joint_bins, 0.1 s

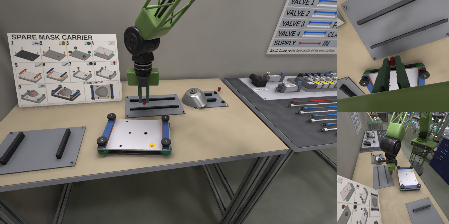R joints -6 46 91 0 42 46, 929 98 65, 0 0 -100, -64 -77 0, 15. Torso joints 641. Base. Camera 468 469 446, 54 -61 -58, -72 -69 6

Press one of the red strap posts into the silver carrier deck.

123 128 128 128 128 129 0 128 128 128 128
